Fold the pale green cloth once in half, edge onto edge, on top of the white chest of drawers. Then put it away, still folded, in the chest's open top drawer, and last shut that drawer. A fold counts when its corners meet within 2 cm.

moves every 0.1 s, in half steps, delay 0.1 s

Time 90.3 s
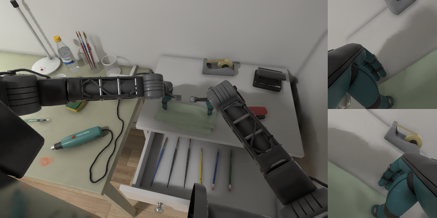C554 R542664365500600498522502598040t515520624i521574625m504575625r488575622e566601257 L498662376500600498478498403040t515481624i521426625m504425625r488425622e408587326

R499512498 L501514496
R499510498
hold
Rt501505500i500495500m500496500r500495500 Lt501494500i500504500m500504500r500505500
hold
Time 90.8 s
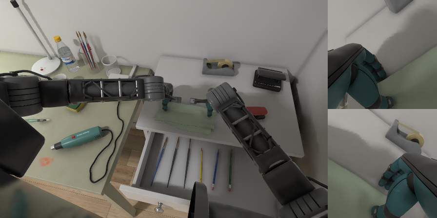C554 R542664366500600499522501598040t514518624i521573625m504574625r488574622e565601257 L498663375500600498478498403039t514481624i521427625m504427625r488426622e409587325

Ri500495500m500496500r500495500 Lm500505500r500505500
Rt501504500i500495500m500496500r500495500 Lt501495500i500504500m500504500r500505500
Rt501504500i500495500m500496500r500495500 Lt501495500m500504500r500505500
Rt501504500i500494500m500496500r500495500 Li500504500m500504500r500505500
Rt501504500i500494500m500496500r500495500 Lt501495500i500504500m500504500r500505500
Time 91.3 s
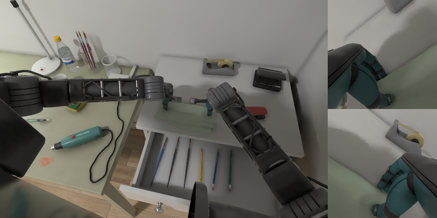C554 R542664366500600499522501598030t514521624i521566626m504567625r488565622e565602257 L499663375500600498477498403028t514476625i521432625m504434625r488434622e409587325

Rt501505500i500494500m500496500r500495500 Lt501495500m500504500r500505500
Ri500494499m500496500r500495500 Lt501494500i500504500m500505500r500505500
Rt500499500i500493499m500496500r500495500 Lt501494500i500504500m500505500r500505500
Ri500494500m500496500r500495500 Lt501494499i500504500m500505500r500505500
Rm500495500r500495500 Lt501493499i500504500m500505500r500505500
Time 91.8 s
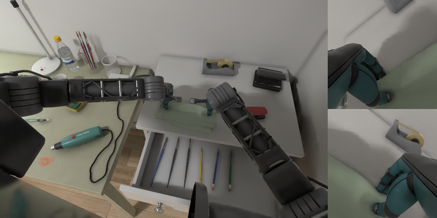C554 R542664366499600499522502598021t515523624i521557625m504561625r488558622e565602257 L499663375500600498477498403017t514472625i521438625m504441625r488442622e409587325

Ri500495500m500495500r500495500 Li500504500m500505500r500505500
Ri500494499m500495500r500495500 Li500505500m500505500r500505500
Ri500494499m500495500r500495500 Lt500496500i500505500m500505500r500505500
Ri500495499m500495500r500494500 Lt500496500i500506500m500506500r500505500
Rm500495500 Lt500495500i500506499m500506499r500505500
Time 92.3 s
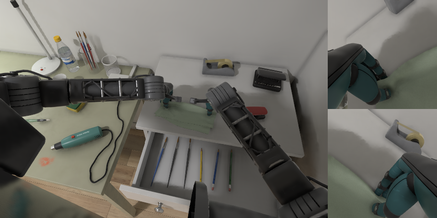C554 R542664366500600499522501598014t515523624i521549625m504553625r488550622e565602257 L499663376500600498477499403006t515466624i521443626m504447626r488450622e409587325

Ri500497499m500495500 Lt500494500i500507500m500506500
Rm500495500 Lt500495500i500506500
Rt501508499m500499499 Lt500498499i500507498m501504499
Rt501514498i499497499m500499498 Lt501491498m501504498
Rt502519497i499494498m500498498 L494510493t501485496i499507498m501506497
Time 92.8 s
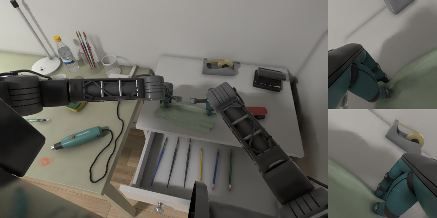C554 R542664366500600499522501598008t515525624i521546624m504548625r488547622e565602257 L499663376500600498477499403001t515467625i521450625m504451627r488453622e409587325

Lt502480494i499509497m501507497
Rt501513497i500493497m501496499
Rt501513497i499492497m501495499
Rt501514497 Lt502481493
R500508494t501514496m500495498 L495508497i498510496
R500506494i500493497 L495506497
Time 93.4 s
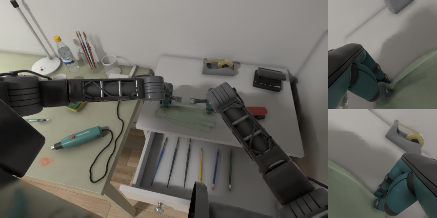C554 R542664366499600499522501598000t515531624i520546624m504547625r488547622e565602257 L499663375500600498477498403000t514465625i522450626m505451626r488453622e409587325

R501504496 L495502497
R501498496 L495496497
R500490494t501515496 L497488497
R500480494 L499478496
R500470494 L498470494t502481494
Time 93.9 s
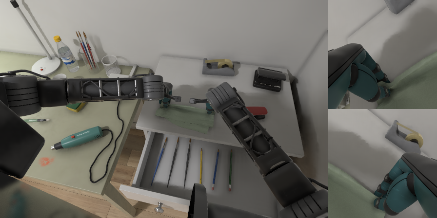C554 R542662365500600499522501598000t515532624i521546624m504545624r488547622e566601256 L498660374500600498477498403000t514464625i522450626m505452626r488453622e407587326

R499462490 L498462492
R499468490 L498468492
R501484496 L499484496
hold
hold
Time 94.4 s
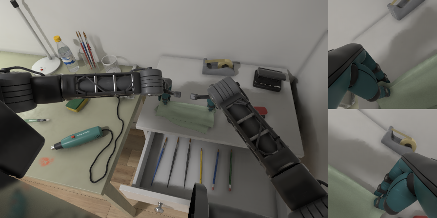C554 R542656363500600499522501598000t515533624i521546624m504545624r488547622e568600255 L498654373500600498477498403000t514464625i522450626m505452626r488453622e405586327

hold
hold
R503466512 L503466512e500482513
R505432524 L505432524e499470523
R508426533 L508428535e502470522
R507446531 L508448533e509476516
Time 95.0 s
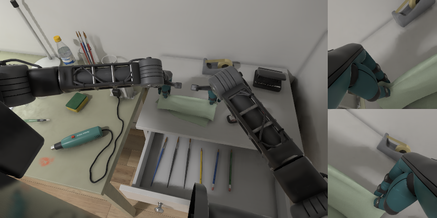C554 R542647367500600499522501598000t515533624i521546624m504545624r488547622e569599257 L498645377500600498478498403000t514464625i522450626m505452626r488453622e405582329

R508464533 L508464533
R510476541 L509476539502500499500
R511484545502500499500 L509484545
R512488547 L510490547
R511492551 L511492551502500499500
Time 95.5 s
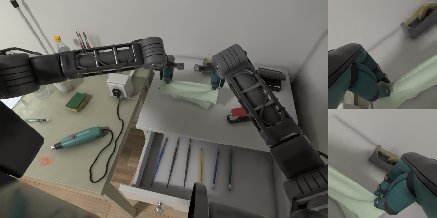C554 R545639377500600499522501598000t515533624i521546624m504545624r488547622e568596266 L501637387500600499477499403000t514464625i522450626m505452626r488453622e408577333

R511494551502500499500 L511494551
R507496531 L507498531
R503500510
hold
hold
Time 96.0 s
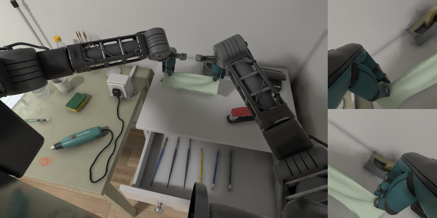C554 R547638385500600500522500598000t515533624i521546624m504545624r488547622e565594274 L503636395500600499477500403000t514464625i522450626m505452626r488453622e414575333

hold
L500500500
hold
hold
hold
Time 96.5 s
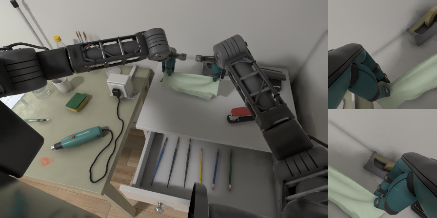C554 R547638386500600500522500598000t515533624i521546624m504545624r488547622e565594274 L503636395500600500477500403000t514464625i522450626m505452626r488453622e414575333

hold
hold
hold
hold
hold
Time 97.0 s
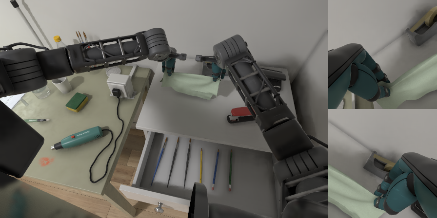C554 R547638386500600500522500597000t515533624i521546624m504545624r488547622e565594274 L503636395500600500477500403000t514464625i522450626m505452626r488453622e414575333

R499496496 L499496496
R498492492 L498492492
R499492488 L497492490
R496496487 L497496488
R495500485e512500490 L497500484
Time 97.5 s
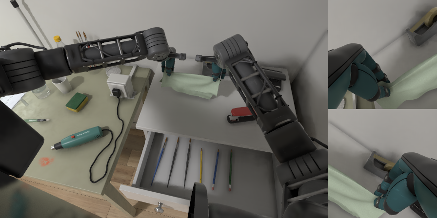C554 R546636384500600500522500598000t515533624i521546624m504545624r488547622e566594273 L502635394500600500477500403000t514464625i522450626m505452626r488453622e413575334

R495502485 L495502483e490500503
R499502482 L497504482
R496504480 L494506481
R496510478 L495510476
R495512476 L495512476
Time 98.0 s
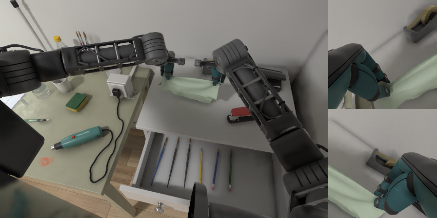C554 R545637378500600500522500598000t515533624i521546624m504545624r488547622e568595268 L501636388500600500477500403000t514464625i522450626m505452626r488453622e409577333

R495512474 L495514474
R494514473 L492518473
R493518471 L492522471
R493520469 L493524469
R492522467 L492526467
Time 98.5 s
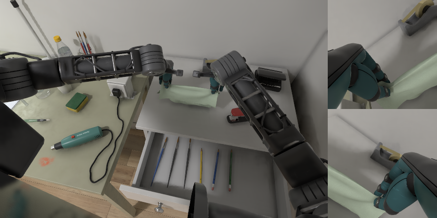C554 R544641371500600500522500598000t515533624i521546624m504545624r488547622e570596263 L499640381500600500477500403000t514464625i522450626m505452626r488453622e406579331

R493524469 L492526467
R496516480 L496516480e495504497
L500506494
R501498502
hold
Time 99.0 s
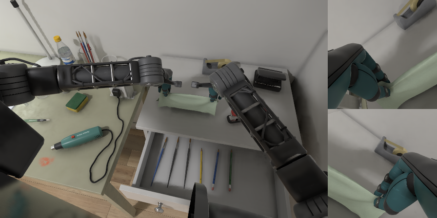C554 R542645366500600500522500598000t515533624i521546624m504545624r488547622e570598258 L498645376500600500477500403000t514464625i522450626m505452626r488453622e404582330

hold
hold
hold
hold
R500502492 L497508488
R497504484 L493514477
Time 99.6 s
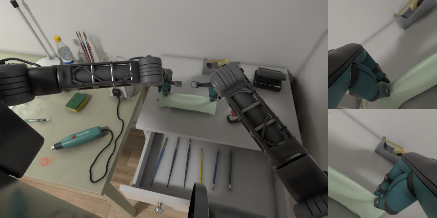C554 R542645366500600500522500598000t515533624i521546624m504545624r488547622e571598257 L498645375500600500477500403000t514464625i522450626m505452626r488453622e404582330

R497508484 L493518477
R497510490 L496516487
R500510500 L499516498
R502512508 L499516502
R504516513 L502514506
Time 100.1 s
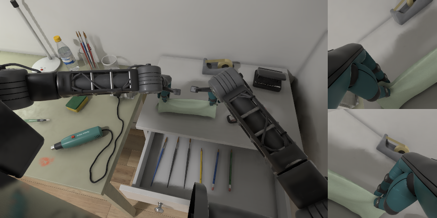C554 R542648364500600500522500598000t515533624i521546624m504545624r488547622e570598256 L497650372500600500478500403000t514464625i522450626m505452626r488453622e403585328

R503518516 L503512510
R504520513 L503510512
R503520510 L501510510
R502518506 L500512508
R501516504 L501512504
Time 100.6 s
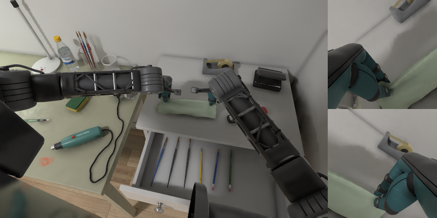C554 R543652367500600500522500598000t515533624i521546624m504545624r488547622e568599258 L498653375500600500478500403000t514464625i522450626m505452626r488453622e405585328

R501514502 L501512504
R501516502 L501512504
R501516502 L501512502
R500514500 L500512500
hold
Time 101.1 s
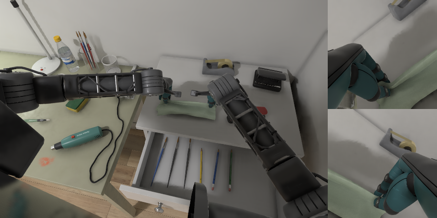C554 R543657368500600500522500598000t515533624i521546624m504545624r488547622e567600258 L498656375500600500478500403000t514464625i522450626m505452626r488453622e406586327

L500502500
hold
hold
R499464496 L499468496e491486511
R498428492 L498436492e482478518
R499420490 L497428488e480480516
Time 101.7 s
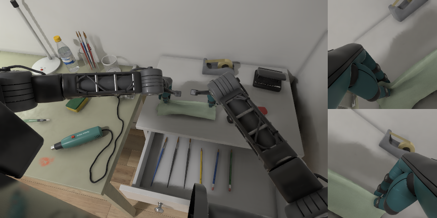C554 R542649367500600500522500598000t515533624i521546624m504545624r488547622e569599257 L498650375500600500477500403000t514464625i522450626m505452626r488453622e404584328

R497434482 L494442481e481486512
R495446476 L494454473
R494458473 L493466469
R491470455 L488476451
R488480439e526490459 L483486434
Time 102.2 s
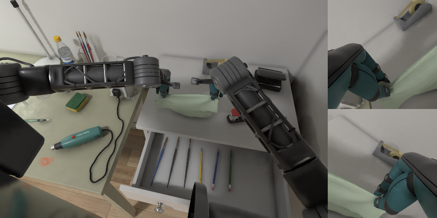C554 R541636359500600500522500598000t515533624i521546624m504545624r488547622e574597253 L496638366501600500477500403000t514464625i522450626m505452626r488453622e399582330

R487486435 L484492430
R490490445 L487494443
R493496471 L492498467
R497502490 L497502490e499498502
R501504502 L499504504e501494504
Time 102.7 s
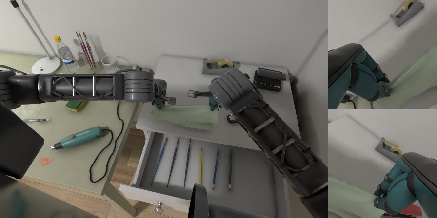C554 R538634348500600500522500598000t515533624i521546624m504545624r488547622e578595245 L493637354500600500477500403000t514464625i522450626m505452626r488453622e395584328

R502506506 L500506506
R502508508 L502508506
R503510512 L503510512
R505510517 L503512518
R506514521 L504512520
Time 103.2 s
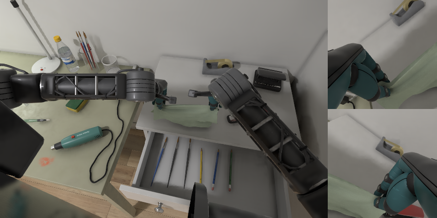C554 R539636351500600500522500598000t515533624i521546624m504545624r488547622e576596247 L494639357500600500477500403000t514464625i522450626m505452626r488453622e396584328

R505516524 L505516524
R505518526 L505518526
R507518529 L507520529
R507518531 L507520529
R506512519 L504512520
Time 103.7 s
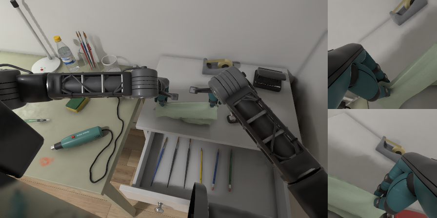C554 R540640357500600500522500598000t515533624i521546624m504545624r488547622e574597250 L495643363500600499478499403000t514464625i522450626m505452626r488453622e398584328

hold
hold
R500500500
hold
hold
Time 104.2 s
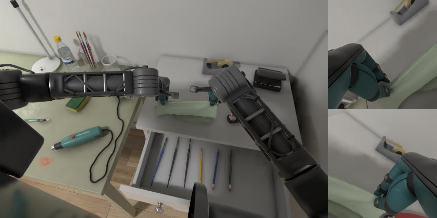C554 R541641359500600500522500598000t515533624i521546624m504545624r488547622e573597252 L496644365500600500477500403000t514464625i522450626m505452626r488453622e399584328

hold
R498508494 L498506501
R494516487 L496512499
R490518486 L491514498
R488514489 L489510499
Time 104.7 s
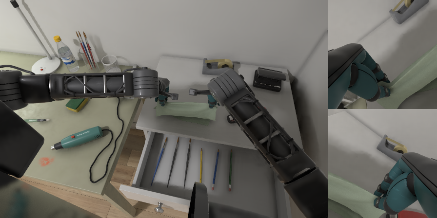C554 R539644357500600500522500598000t515533624i521546624m504545624r488547622e573598250 L495646365500600499477500403000t514464625i522450626m505452626r488453622e399585327

R488510495 L487508500
R487508498 L485508500
R481506499 L481506499e484496503
R479504500 L479504500e482494503
R488502501
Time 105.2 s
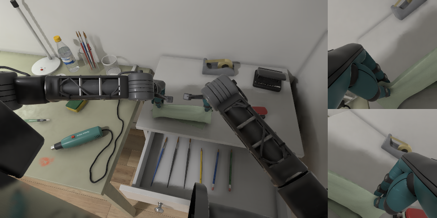C554 R535646356500600500522500598000t515533624i521546624m504545624r488547622e570600250 L490648365500600500477500403000t514464625i522450626m505452626r488453622e395585327

hold
L500500500
hold
hold
hold
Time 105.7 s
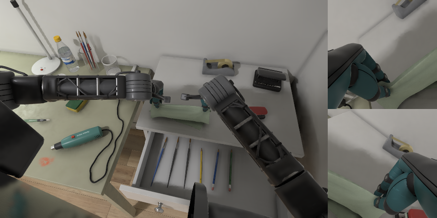C554 R534646356500600500522500598000t515533624i521546624m504545624r488547622e570600251 L490648365500600500477500403000t514464625i522450626m505452626r488453622e394585327

R503508512494500502500 L505508509494500502500
R507516523488500503500 L508514521488500503500
R511518530485500505500 L510514528487500504500
R511520530484500503500 L510516526485500505500
R510522528486500502500 L509520524484500503500
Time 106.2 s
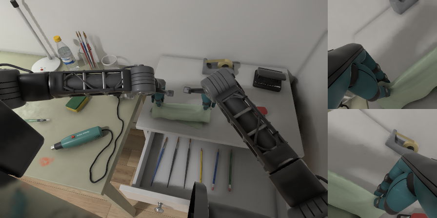C554 R536650361498599489522511597000t515533624i521546624m504545624r488547622e567599259 L492652369497599490478489403000t514464625i522450626m505452626r488453622e400584328

R510524528484500503500 L510518526484500503500
R510524528482500503500 L510520526483500505500
R512524532481500506500 L510520528481500506500
R511528530479500506500 L511520530478500504500
R511528530478500504500 L511520530478500504500
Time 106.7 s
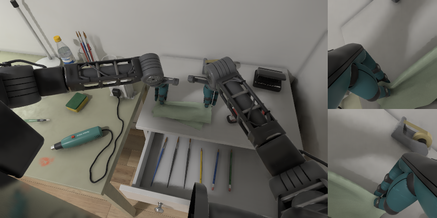C554 R539657369493596472521529593000t515533624i521546624m504545624r488547622e561597272 L495657376493596472479471407000t514464625i522450626m505452626r488453622e411582329

R512530532478498504500 L511522530478500504500
R511528530478498504500 L510520528481500506500
R507518517 L507512517488500503500
R501506504496500501500
hold
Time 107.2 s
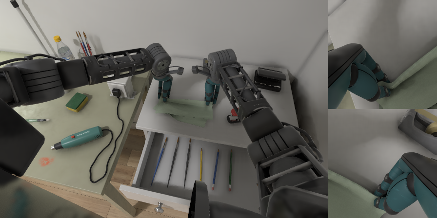C554 R541663374491590458520543588000t515533624i521546624m504545624r488547622e555593284 L497661381490591459480458412000t514464625i522450626m505452626r488453622e425579328

hold
hold
hold
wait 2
Rt501511497i499495498m500500499r500502500 Lt502484494i499507497m500503497r500498500
Rt501503499i500507501m500510501r500507500 Lt501496497i500493501m499492499r500493500
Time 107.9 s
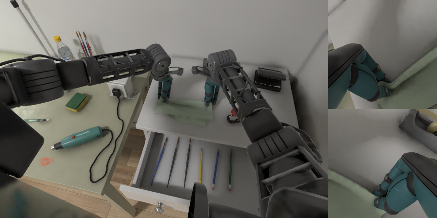C554 R541663374491591459520542588000t515533624i521546624m504545624r488547622e555593284 L497661381490591459480458412000t514464625i522450626m505452626r488453622e425579328

Rt500493500i500520502m500524503r499517501 Lt501509499i500485500m499482499r499483501
Rt500489501i500522502m500525503r500519500 Lt500515500i499481501m500479500r500481500
Rt500488501i499519500m500515500r500513500 Lt500516501i499484500m500485500
Rt500494501i500510499m500506499r501509499 Lt500508500i500492499r500491499
Rt500498500i500505499m500504499r500506500 Li500496499r500494500
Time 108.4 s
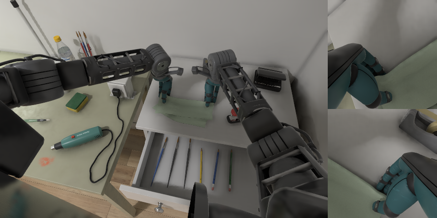C554 R541662374491591459520542588030t515523624i521568626m504569626r487567622e555593284 L497661381490591459480458412031t515477624i521431626m504430625r488433622e425579328

Ri500504499 Li500497499
Ri500504500
Li500498500
R500500500m501502500
L500498500
R500498500i500503501
L500496500
R500496500m499499500 L500494500i500501500
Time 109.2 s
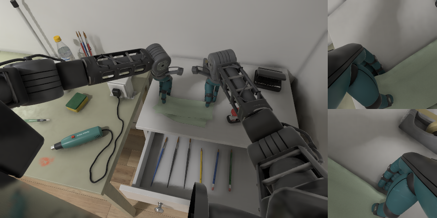C554 R541662374491591459520542588035t515522624i521572625m505573625r487572622e555593284 L497661381490591459480458412035t515478624i521428625m504429625r487428622e425579328

R500494500i500502500 L500494500
R501484502i500500499 L501484502
R501468504i500498500 L499468504
R502458499504500499500t500499500i500499500r500501500 L499458502t500501500i500499500m500499500r500499500
R501458489510500497500 L496456495504500499500e465490516
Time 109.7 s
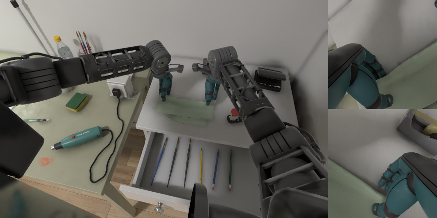C554 R541657374491591459520542589035t515522624i521572625m504572625r487572622e557592283 L497655381491591459480458411034t515478624i521428625m504429625r487428622e421578330

R504464470512502497500t500498500i500501500m500501500r500502500 L491460482506500498500i500498500m500498500r500498500
R502468456512500499500e546512443 L484462473506500498500t500501500
R505470440512500499500t500498500i500502500m500502500r500502500 L482462466508500498500t500502500i500498500m500498500r500498500
R507474425512500497500 L477464457508500498500
R504482436510500497500 L477474463
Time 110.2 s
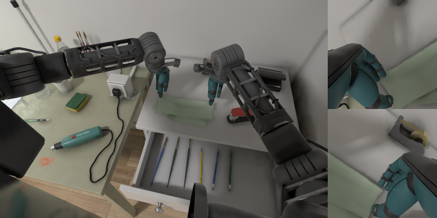C554 R542648365493595469521532592038t515520624i521573625m504573625r487574622e566595271 L494645376492593465479464409038t515479624i521426625m504427625r487426622e410578333

R501494468 L488488481500500500500
L499496498500500500500
hold
R500500500
R493506498502500499500i500499500r500499500 L499508502504506499500t500498500m500501500r500501500
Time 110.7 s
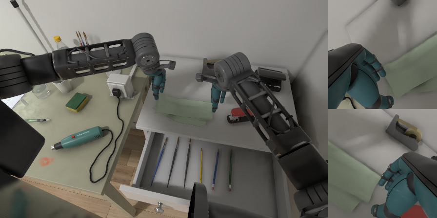C554 R543646357494596473521527594040t515520624i521574625m504574625r487575622e571596262 L491642371493594467479466408040t515481624i521425625m504426625r487425622e403578332

R478514496510500499500 L496520507511518495500t500493500i500503500m500502500
R469522493514500498500t500504500i500498500 L492530509514528492500t500499500i500500501m500501500r500503500
R468526491513500496500t501508499i500496499m500498500 L492530507516530491500t500495500i500503500m500502500
R474524495513500496500t500502500i500498500m500499500r500499500 L493530506516530491500t500501500i500501500m500501500r500503500
R476524495514500498500t500498500i500500501m500499500 L493528506516530489500t500494499i500503499m500502499
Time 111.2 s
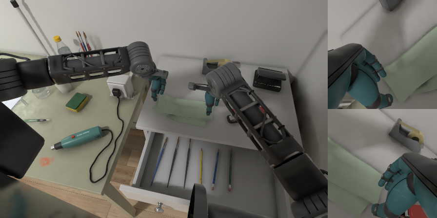C554 R537651356497598482522518596033t515525624i521571625m504573625r487574622e569599257 L489648374492598479459478412033t515476624i521427625m504428625r487428622e397580331

R480524495516500497500t500497500i500501500m500499500r500498500 L493526504516530489500t500501500i500501500m500501500r500502500e469502494
R484524494515502495500t500499500 L495526504516530491500t500495500i500503500m500502500
R486522496513502496500t500502500i500497499m501500500r500498500 L497526503516530491500t500500501i500503501m500504501r500503500
R491522497514500498500t500507499i500495500m500499500 L496526499516530491500i500501500m500501500
R495522497512500499500t500502500i500500501 L498522499512524492500t500494499i500504499m500502499
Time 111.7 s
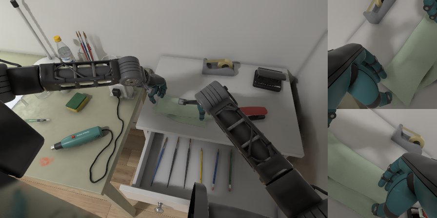C554 R532657355499600496523504597033t515523624i521570625m504572625r487572622e566602251 L488655376497600496434495425027t515473624i521431626m504431625r487431622e390582329

R499520498506500498500t500506499i500498500m500497500 L498522501t500501500i500502500m500501500
R500520500t500496501i500502500m500499500 L501520502t500501500
R502518501 L502518499
R500518500 L499518498
R500516500 L500516500
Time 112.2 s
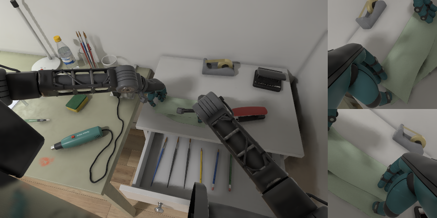C554 R532662355500600500522500597031t515524624i521570625m504570625r487571622e565603250 L488660376500600500428500430025t515473624i521433626m504432625r487432622e390583328

R500514500 L501514502
R500510500 L500512500
R499512498t500501500 L498512499i500499500
Rm500501501 L497512497500500500500
Ri500501500 Li500497501m500498501
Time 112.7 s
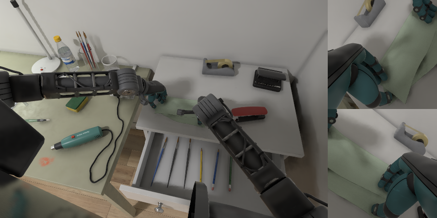C554 R532664356500600500522500598034t515521625i521570625m504570625r487571622e564604250 L489663376501600500428501430023t515473624i521435625m504435624r487432622e391584327

Rt501503500 Li500496501m500497501
Li501495501m500496501
Rt501490499i500514500m500515500r500512500 Lt500514500i501482500m500483501r500489500
Rt501485499i500520500m500521500r500515500 Lt500522500i501473500m500475501r500485500
Rt501483499i500520499m500522499 Lt500524499i500472499m500475500r500485500
Rt501485500i500514499m501516500 Li500479498m500481499
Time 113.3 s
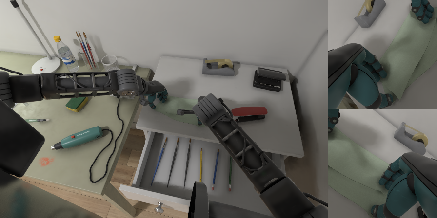C554 R532664356500600500522500598048t515517624i521580625m504580625r487581622e564604250 L489663376501600501428501430044t515482624i521423625m504423625r487423622e391585327

Rt500487500 Lt500501500m499489500
Rt500496500i500500501r500498500 Lt500495501i500496500
Rt500507501i500492501m499497501 Lt500493501i499502501m499499501
Rt500514500i500488501m499494501 L497508497t500493501i500509502m500502502
Rt500517499i500488500m500492500 Lt500492500i500512501m500504501
